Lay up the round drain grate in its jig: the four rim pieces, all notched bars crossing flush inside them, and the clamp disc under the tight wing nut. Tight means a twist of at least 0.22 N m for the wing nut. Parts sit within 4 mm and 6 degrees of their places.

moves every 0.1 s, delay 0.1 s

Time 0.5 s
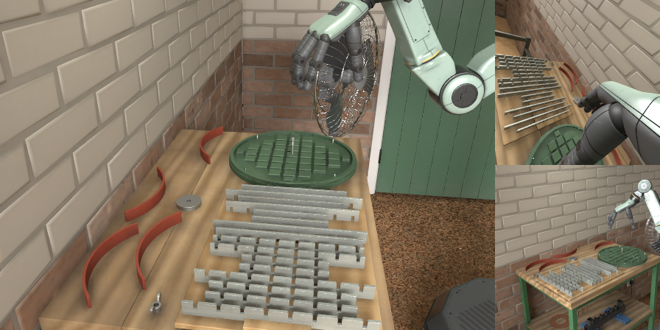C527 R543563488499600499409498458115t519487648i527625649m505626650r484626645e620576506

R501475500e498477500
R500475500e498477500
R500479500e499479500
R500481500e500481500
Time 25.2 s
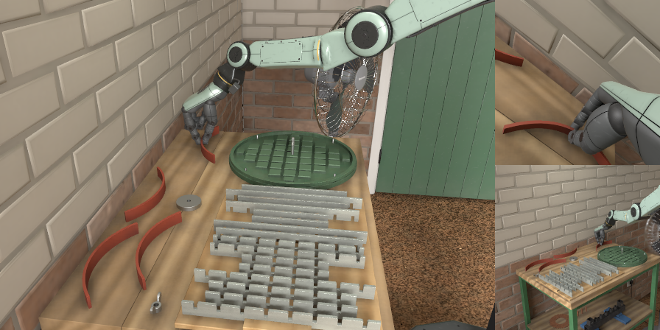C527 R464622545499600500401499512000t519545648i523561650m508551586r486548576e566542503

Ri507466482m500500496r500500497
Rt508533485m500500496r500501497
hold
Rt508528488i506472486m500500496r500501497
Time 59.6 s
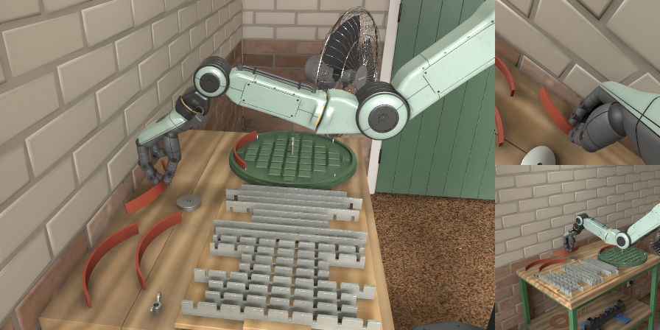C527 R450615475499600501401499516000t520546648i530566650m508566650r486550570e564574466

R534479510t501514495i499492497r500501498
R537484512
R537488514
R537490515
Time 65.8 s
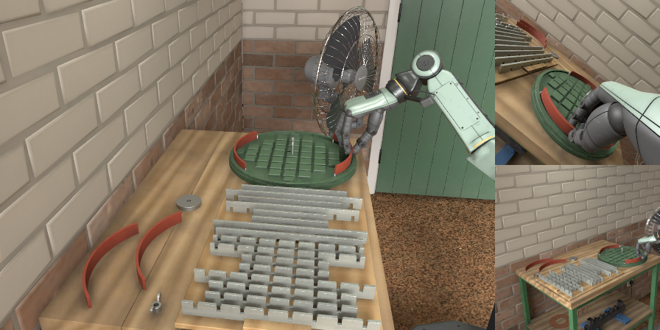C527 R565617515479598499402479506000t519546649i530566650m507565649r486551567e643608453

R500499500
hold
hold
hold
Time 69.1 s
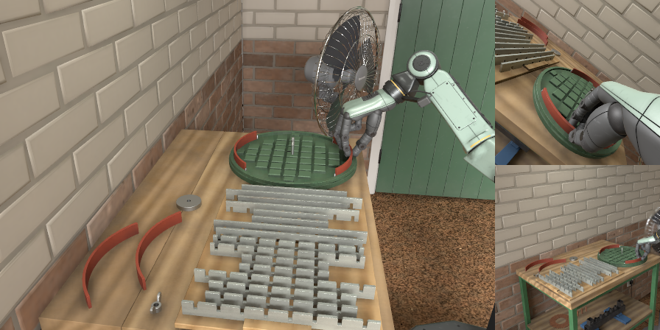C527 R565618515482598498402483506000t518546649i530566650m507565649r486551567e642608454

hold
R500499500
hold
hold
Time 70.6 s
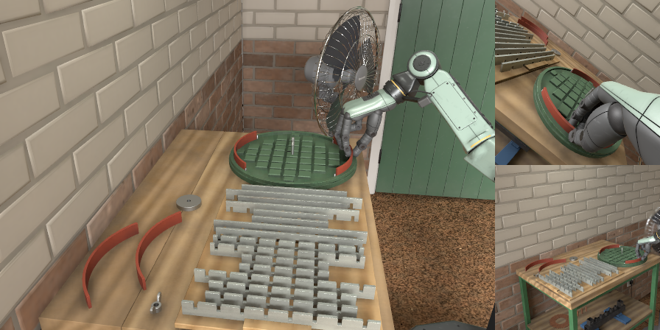C527 R565618515483598498402483506001t519546649i530566650m508565649r486551567e642608454

hold
R500500500t500508498i499495499m500495498
Rt500501500i500499500m500499500
Rt500499500i500501500m500501500
hold
Rt500500499i500501499m500501499
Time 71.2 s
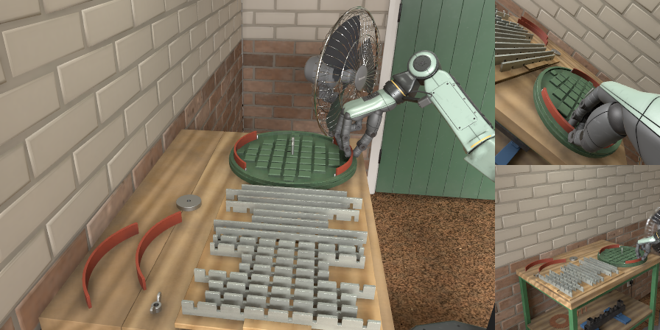C527 R565618515482598498402483506003t519544649i530567650m508565650r486551567e642608454

Rt500500499i500501500m500501500
Rt500497500i500504500m500504500
Rt500494500i500506500m500507500r500498505
Rm500506500r500497507
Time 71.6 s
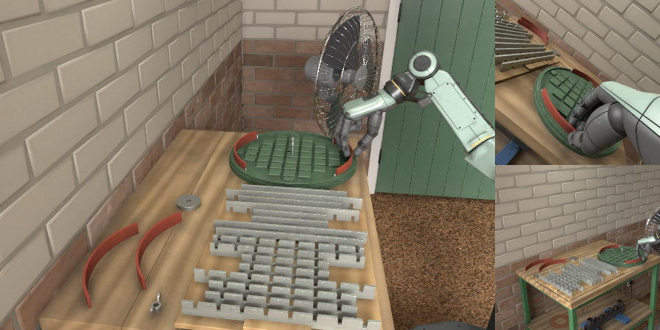C527 R565618515482598498402483506009t519542649i530570650m508569649r486551568e642608454

Rt501498500r500497508
Rr500499507
hold
hold
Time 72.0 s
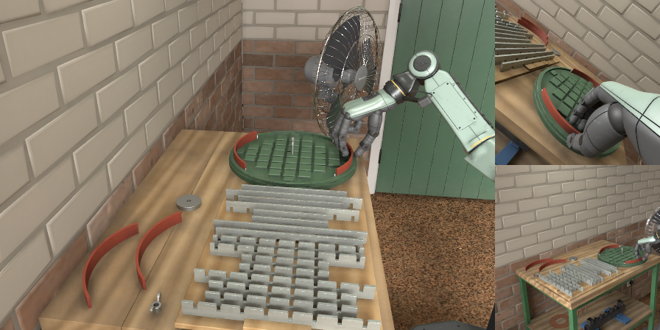C527 R565618515482598498402483506017t519538649i530574650m508573649r487548578e642608454

Rr500500501
Rr500500501
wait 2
R500498500m500501500
R501495500t500499500i500502500m500502500
R501491500
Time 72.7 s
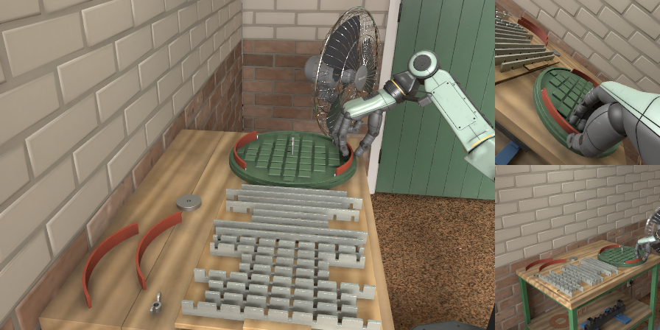C527 R565618515482598498402483506017t519538649i530574650m508574649r486548580e642608454

R501487500t500498500m500502500
R499484499501501498500t500498500i500501500
R497484499501502496500t500498500i500502500m500502500
R497486499501502495500
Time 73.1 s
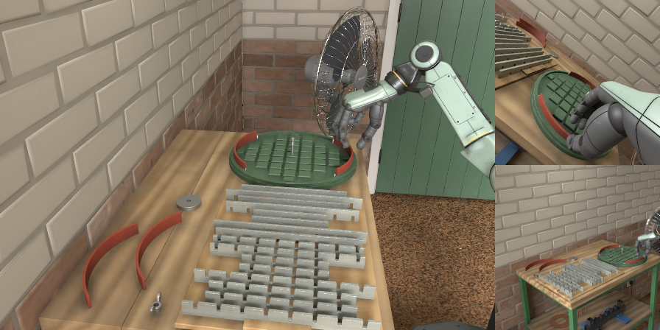C527 R565612515484599499402484507021t519536649i530576650m508576649r486548580e641608457

R497489499501502494500t500499500
R498493499501502495500
R498495499500501497500
hold
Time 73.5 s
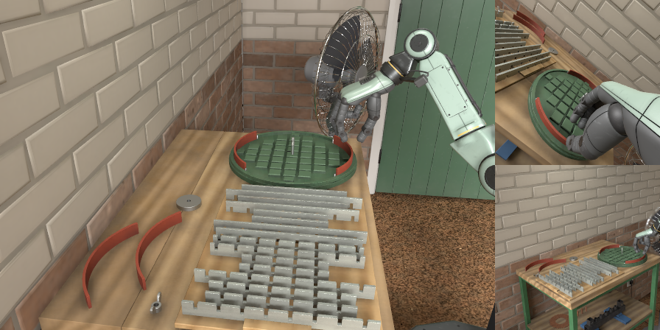C527 R564608515492600501401492510023t519535649i530577650m508577649r486548580e637608462

R500499500500500499500
hold
hold
R495499496
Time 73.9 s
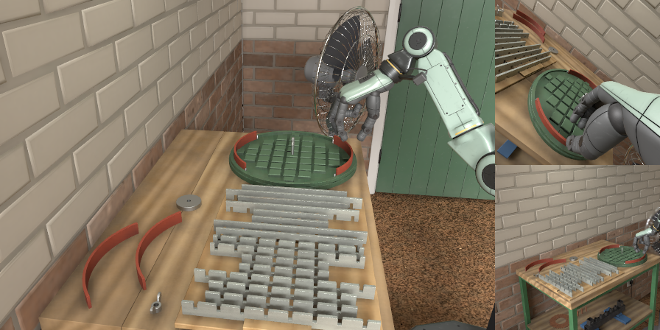C527 R564607515493600501401493510024t519535649i530577650m508577649r486548580e636608464

R490498492
R484497487
R479496483
R473495478
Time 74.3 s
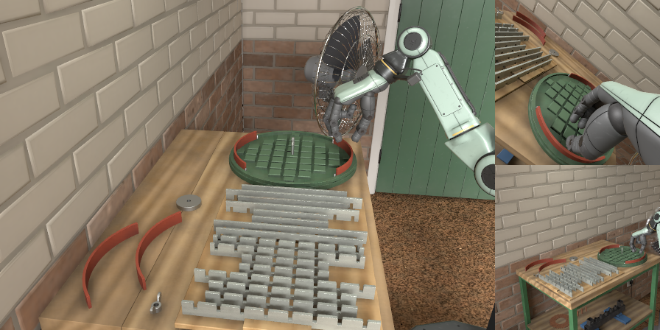C527 R559606510493600501401493511024t519535649i530577650m508577649r486548580e635608464

R468494474
R465494471
R465495470
R466497472
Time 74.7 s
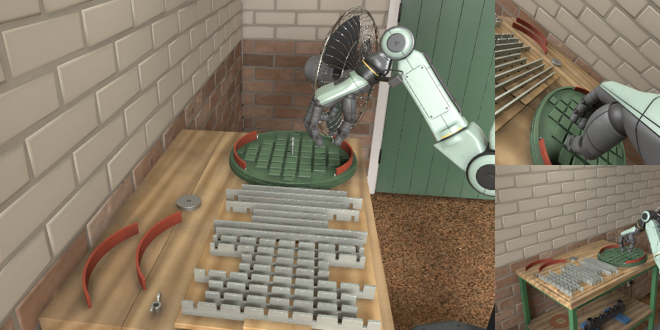C527 R544604499494600501401494511024t519535649i530577650m508577649r486548580e630608465

R468498473
R468499474
R468500473
R467500472
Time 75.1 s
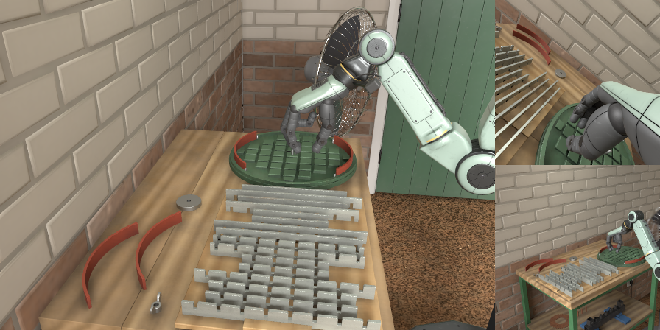C527 R530603487494600501401494511024t519535649i530577650m508577649r486548580e622606466

R466501471
R466502471500501500500
R465502471
R465502472499500500500
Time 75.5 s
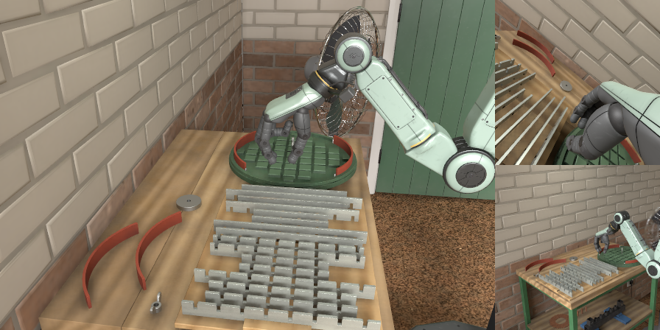C527 R515604474494600501401494511024t519535649i530577650m508577649r486548580e613604464

R466501473499500500500
R466501473500501500500
R465501473500501500500
R464502475
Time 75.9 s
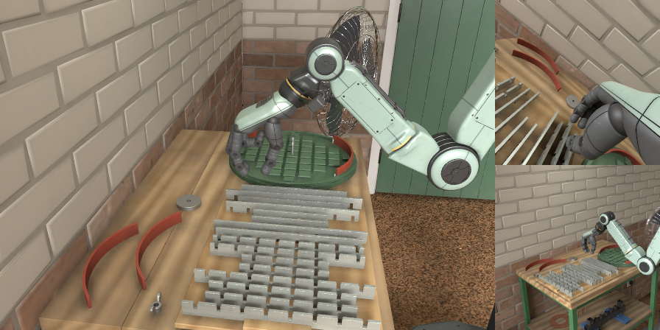C527 R499604462496600501401496512024t519535649i530577650m508577649r486548580e601601460

R464502476499500500500
R464503474499501500500
R464503472500501500500
R464503473500501500500
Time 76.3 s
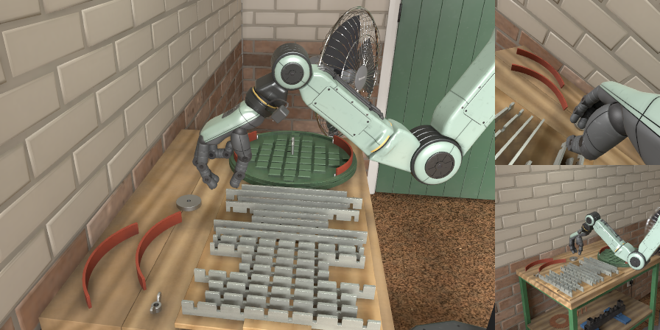C527 R485605452497600500401497513024t519535649i530577650m508577649r486548580e589595456

R463504473
R464505474500501500500
R465506474
R465506474500501501500
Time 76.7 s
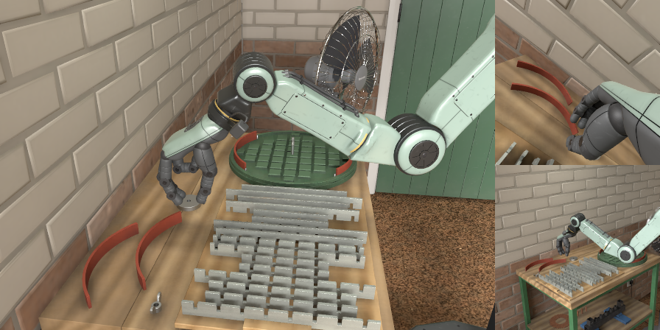C527 R469607439499600501401499514024t519535649i530577650m508577649r486548580e577586450

R465506475
R468511481499501501500
R474517487499502501500
R481518492
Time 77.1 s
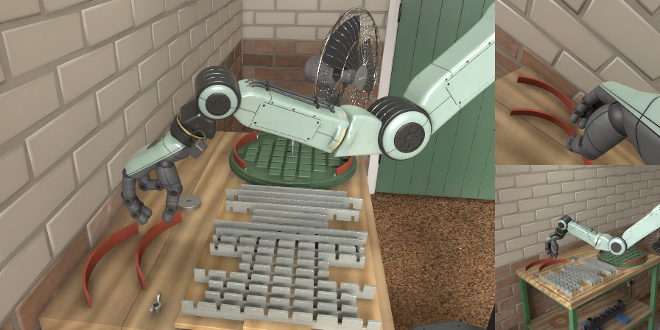C527 R454611428499600500401499516024t519535649i530578650m508578649r486548580e566575444

R487515496
R491511498
R494508499
R497504500
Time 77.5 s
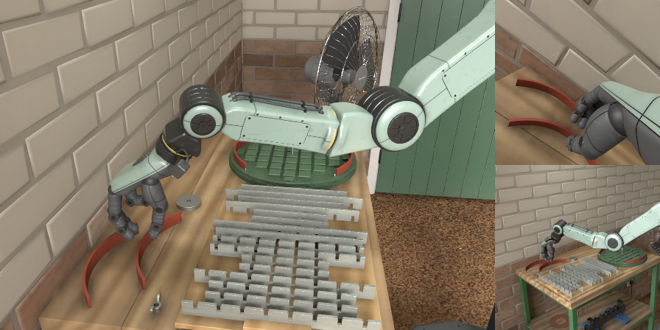C527 R448618425499600500401499517024t519535649i530578650m508578649r486548580e562570442

hold
hold
hold
R500501501
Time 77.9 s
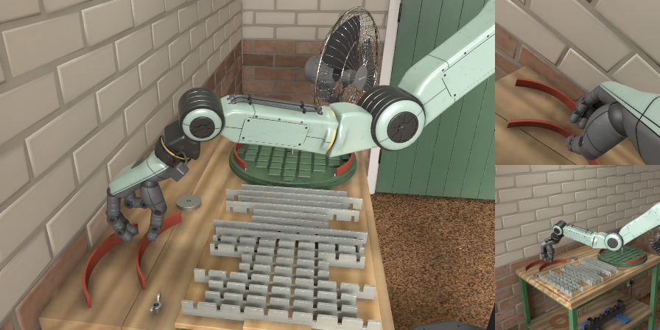C527 R447618425498600500401498517024t519535649i530578650m508578649r486548580e561570442

R500502501
R500503501
R501503500
R502503500500501501500
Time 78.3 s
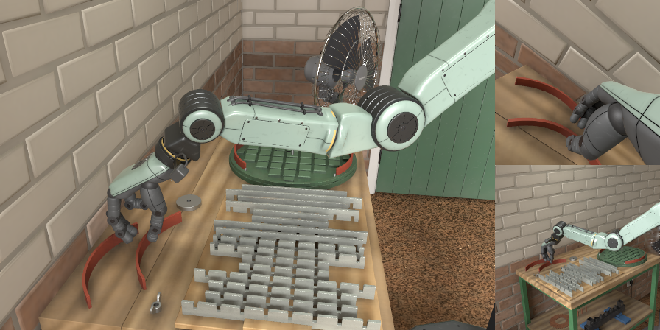C527 R447619425498600500401498517024t519535649i530578650m508578649r486548580e562570442

R502504500
R501504501500500500500
R500503501
R500502501
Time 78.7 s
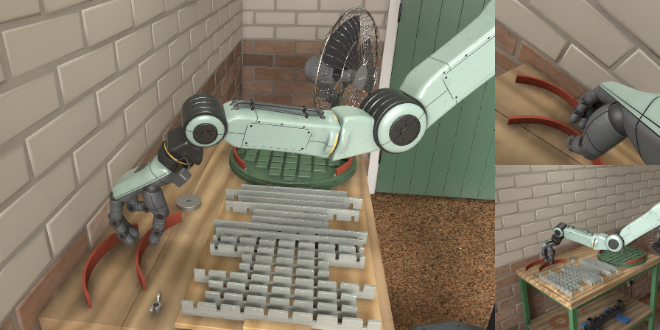C527 R448621426498600500402498518024t519535649i530578650m508578649r486548580e563571442

R501501500
hold
hold
hold
Rt500504500i500498500m500497500
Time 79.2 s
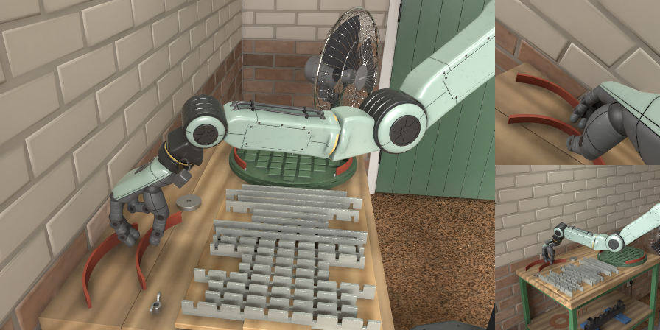C527 R448621426498600500402498518024t519535649i530578650m508578649r486548580e563571442

Rt500505500i500496500m500496500
Rt500505500m500496500
Rt500505500i500496500m500496500
Rt500505500i500496500m500496500
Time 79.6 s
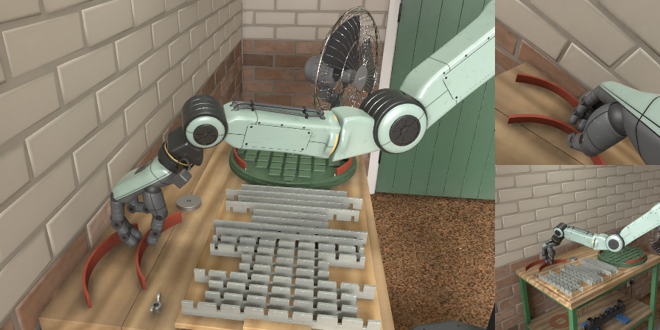C527 R448621426498600500402498518015t519540649i530574650m508573649r486548580e563571442

Rt500505500i500496500m500496500
Rt500505500i500496500m500496500
Rt500505500i500496500m500496500
Rt500500499i500496500m500496500
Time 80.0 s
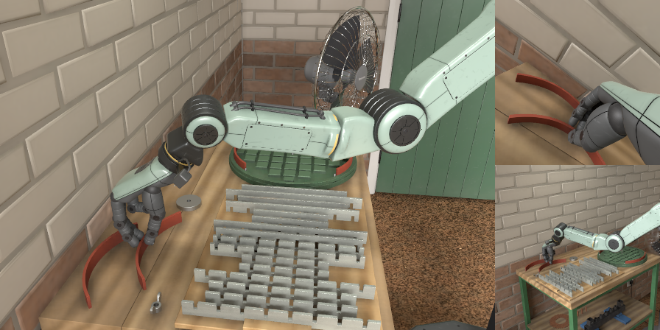C527 R448621426498600500402498518004t519545649i530569650m508568650r486548580e563571442

Rt500499499i500495500m500495500
Rt501505498i500499499m500499499
Rt501514496i499497498m499497498r500500498
Rt502521494i499495498m499495497r500500496
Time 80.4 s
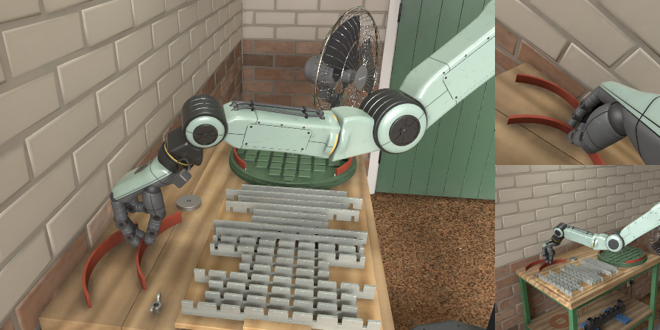C527 R448621426498600500402498518001t519546648i531566650m508566650r486548580e563571442

Rt502520493i498492497m499492496
Rt502518494r500500496
Ri498491496r500500497
Rr500500497
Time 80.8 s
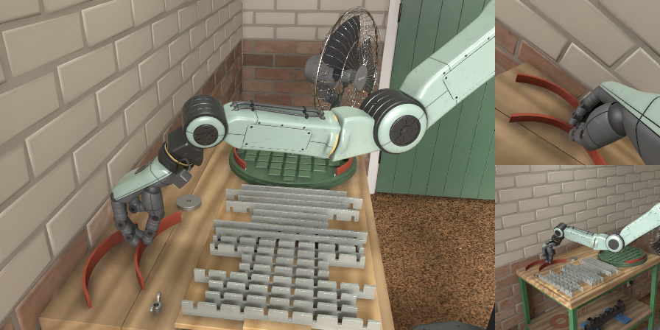C527 R448621426498600500402498517000t519549648i530567650m508566650r487548574e563571442

Rt501509497i499495499m500496498r500500499
Rt500500499i500500501m500499500r500500502
Rt500499500m500501500
Ri500501500
Rt500500499i500501499m500501500
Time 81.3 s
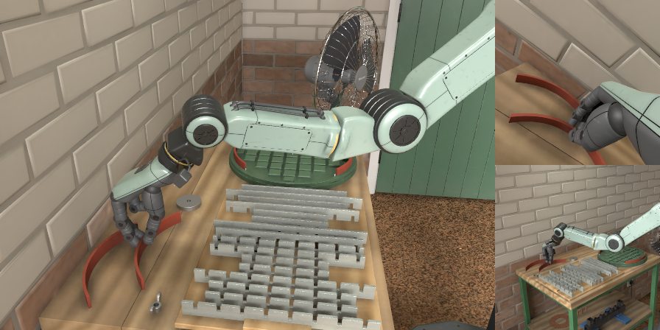C527 R448621426498600500402498517002t519547648i530568651m508567650r487548575e563571442

Rt500499500i500502499m500501500
Rt500497500i500504500m500504500
Rt500497500i500503500m500503500
Rt500497500i500501500r500500501
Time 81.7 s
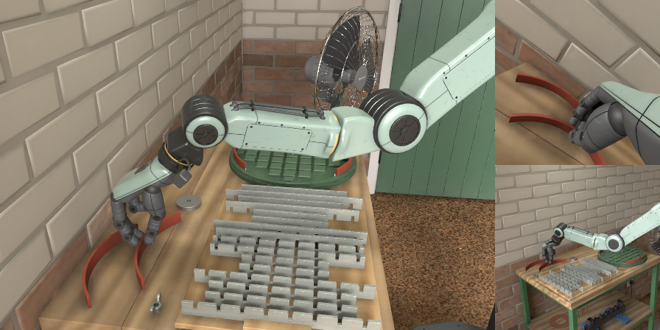C527 R448621426498600500402498518006t519545648i530570650m508569650r487548575e563571442

Rt500497500i500499500r500500503
Rr500500504
hold
hold
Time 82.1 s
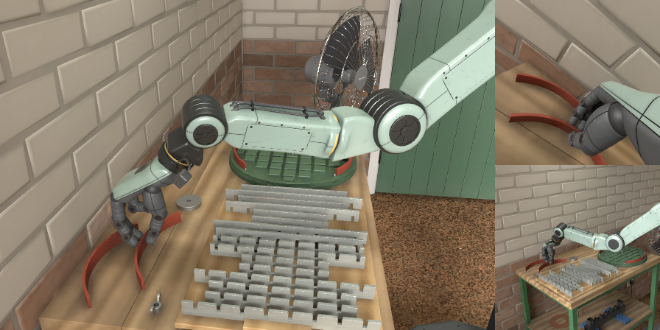C527 R448621426498600500402498518010t519542648i530571650m508571650r487548578e563571442

R500501500r500500501
R500502500
hold
R500501499
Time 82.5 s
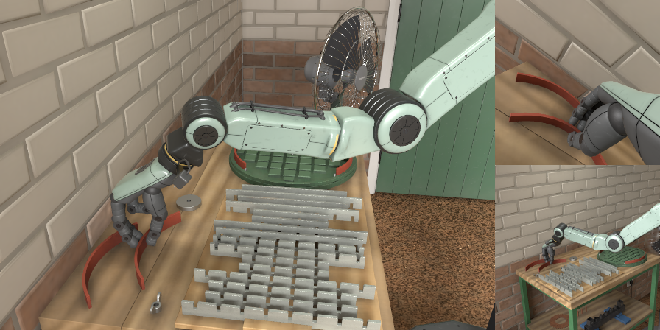C527 R448622426498600500402498518011t519541648i530571650m508571650r486548580e563571442

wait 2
R500500500
hold
Rt500501500i500498500m500498500
Rt500504500i500495500m500495500
Ri500495500m500495500
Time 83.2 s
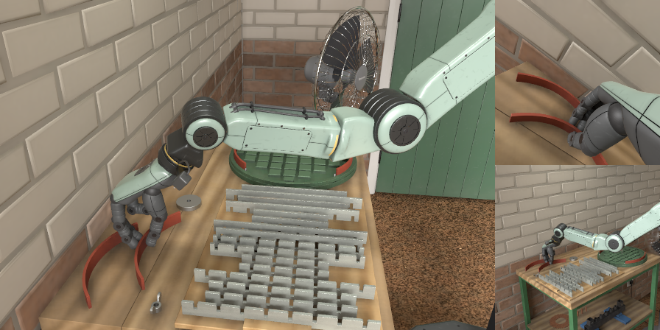C527 R448622425498600500402498518010t519541648i530570650m508571650r486548580e563571442

Rt500504500i500494500m500495500
Rt500504501i500500499m500495500
Rt501500500i500498499m500499499
Rt501507497i499495498m500497497r500500499
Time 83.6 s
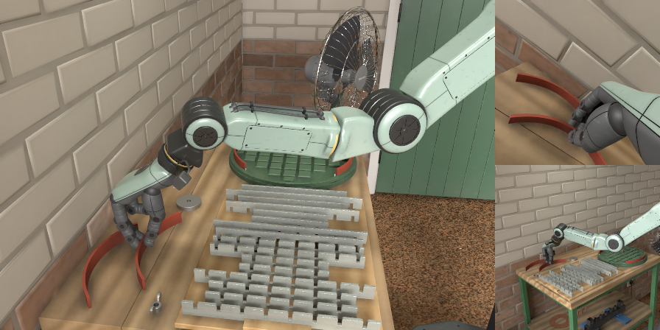C527 R448622425498600500402498518002t519545649i531566650m508565651r486548580e563571442

Rt502514494i499491497m499494496r500500496
Rt502518493i498490497m499491496
Ri498491497m499492497r500500496
Rr500500497
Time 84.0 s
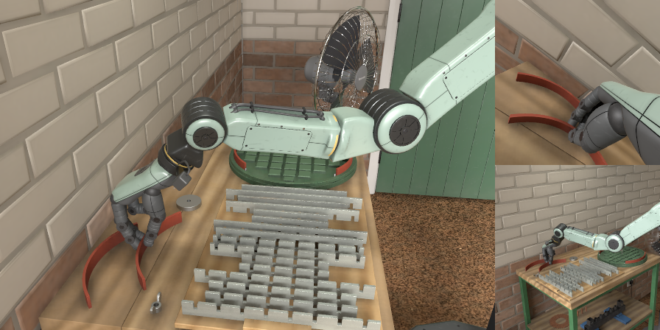C527 R448622425498600500402498518000t520546648i531564650m508564649r486548576e563571442

Rr500500497
Rr500501497
hold
Rr500501497
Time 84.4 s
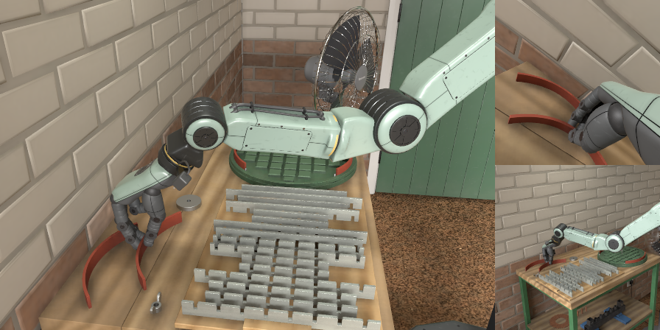C527 R448622425498600500402498518000t520546648i531564650m508564649r486549572e563571442

R500499500
R500494500r500501497
R501488501
R503480504500501500500
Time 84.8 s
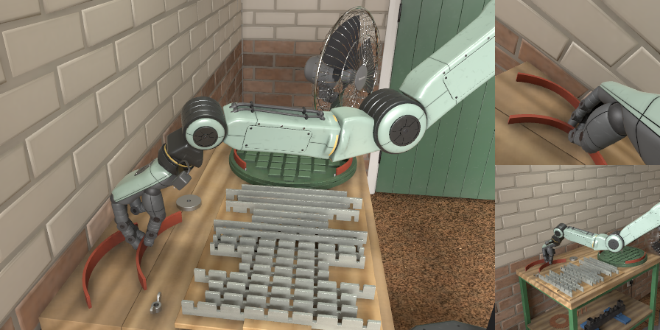C527 R448622425498600500402498518000t520546648i531564650m508564649r486550569e563571442

R507474509500503500500r500502499
R514472517500505500500
R520474524500508499500
R524481530500510499500
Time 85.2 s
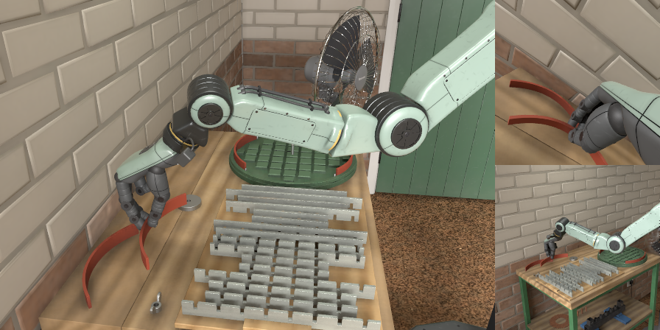C527 R450613428497600500402497520000t520546648i531564650m508564649r486552567e565574444

R526486534500511499500
R527490536500512499500
R526490537501513499500
R525492536501513499500
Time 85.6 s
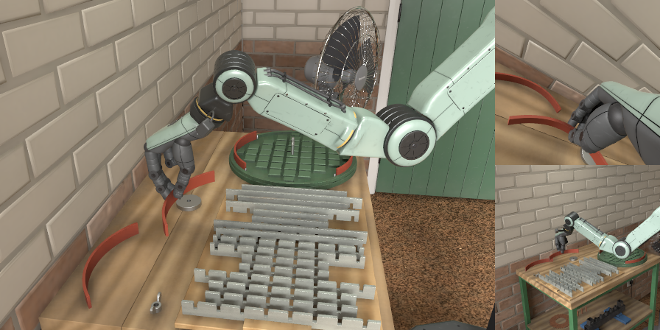C527 R461605442497600500406497535000t520546648i531564650m508564649r486552567e571581448

R524493536501514499500
R524495536500514499500
R524497538500514499500t501518494
R524497539500515499500
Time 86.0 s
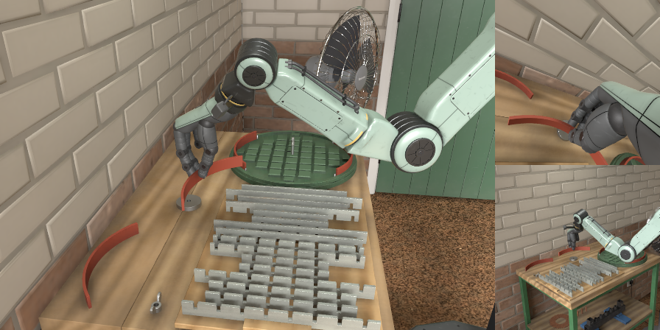C527 R474602459497600501417497555000t520546648i531564650m508564649r486552567e577587453

R525497540500515499500
R526498540501515499500
R526499540501515499500
R525499541500514499500
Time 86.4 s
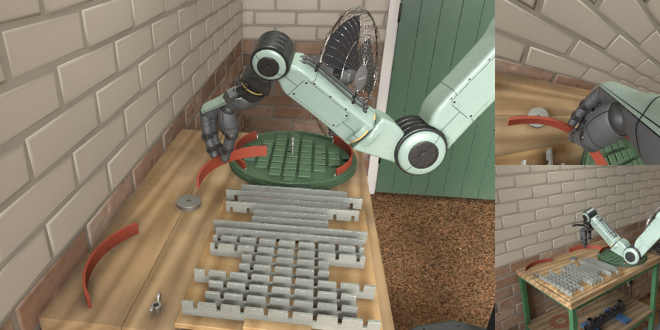C527 R485601476497600501431498572000t519546648i531564650m508564650r486552567e582590458

R523499541500514499500
R523499541501515499500
R523499539501515499500
R523499539500515499500
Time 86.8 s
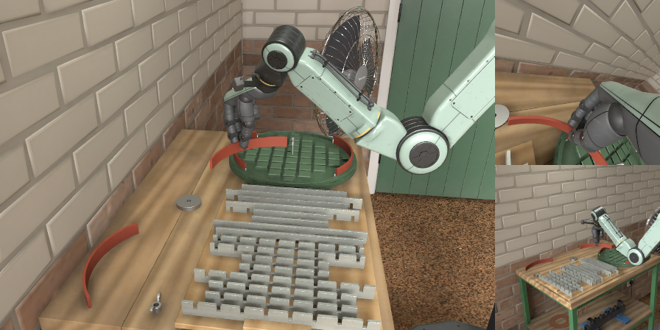C527 R496601494498600501448498586000t519546648i531564650m508564650r486552567e586593463

R523498538500515499500
R523499539500515499500
R523501539499514499500
R522501540499514499500
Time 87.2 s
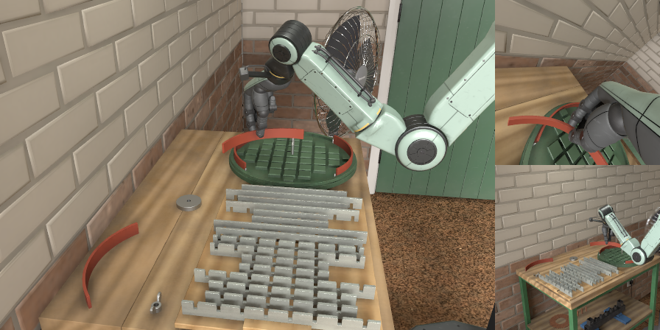C527 R506601511499600501469499595000t519547648i531564650m508564650r486552567e588593469

R520501539500514499500
R520499539500514500500
R522498538500513500500
R523498538499512500500
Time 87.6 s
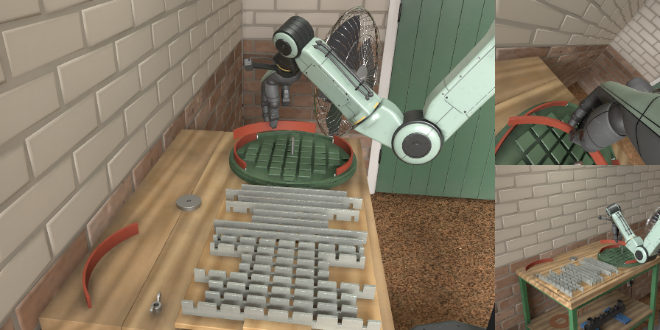C527 R515602528500600500490500600000t519547648i531564650m508564650r486552567e589593476

R523499538499511499500
R522502538499510499500
R521505537499509500500
R520508532500507500500
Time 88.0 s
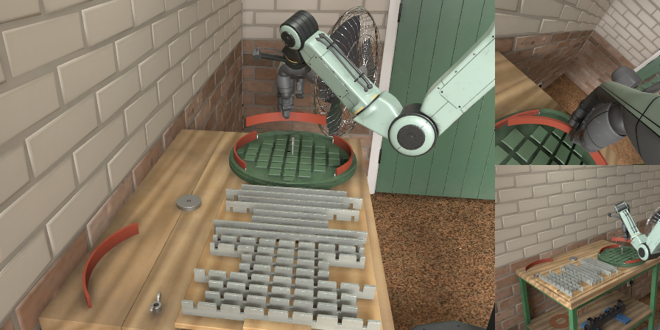C527 R526602545500600498507502600000t519547648i531564650m508564650r486552567e591592484

R517510526500506500500
R511513516
R506515509500502500500
R502513503
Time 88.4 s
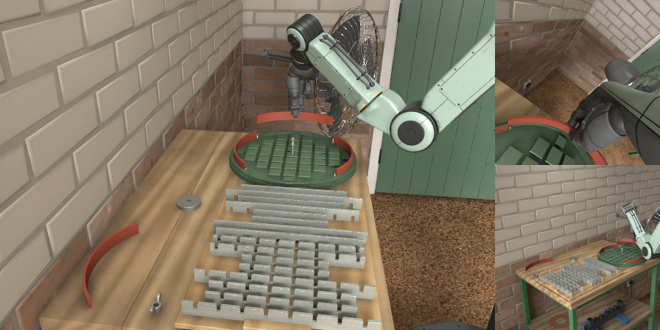C527 R532606556499600496516504599000t519547648i531564650m508564650r486552567e594592488

R500510501
Rt500518493m500493497
hold
hold
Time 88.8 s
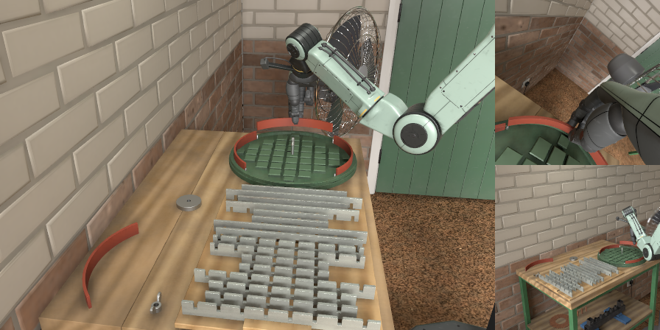C527 R533611557500600497517503599000t519547648i531564650m508564650r486552567e595593488

R501500500
hold
R501500500500500501500
R501500500501500501500
R501500499502500501500
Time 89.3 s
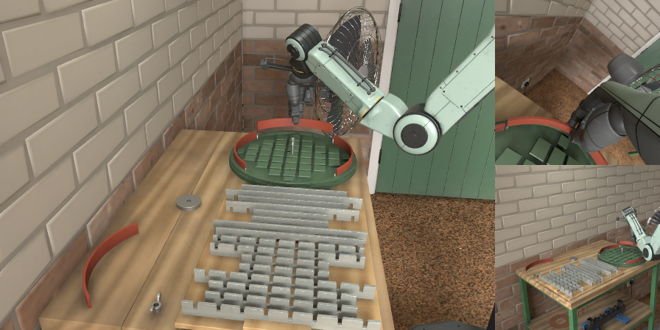C527 R533612557500600498517502599000t519547648i531564650m508565650r486552567e595593487

R500501499504501501500
R501502498505501500500
R502502498506501500500
R501501498506501500500
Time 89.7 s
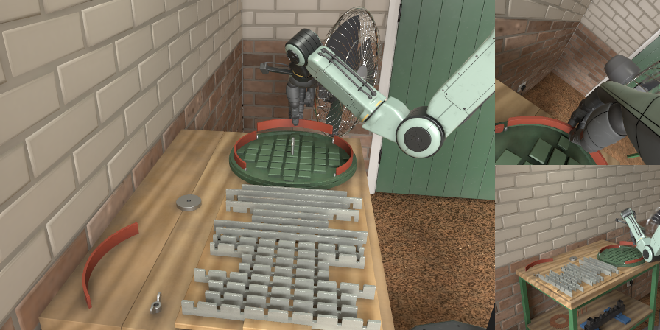C527 R533613557501600504518496598000t519547648i531564650m508565650r486552567e597595485

R500502498505501500500
R500502498504501500500
R500501498503501500500
R500500499502500500500
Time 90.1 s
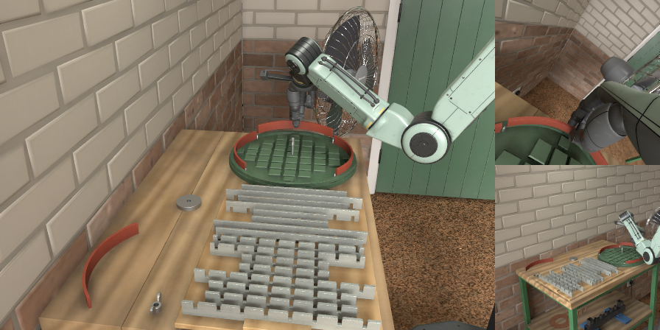C527 R533614557501599512519488597000t519547648i531564650m508565650r486552567e598597482

R500500500501500500500
hold
hold
hold
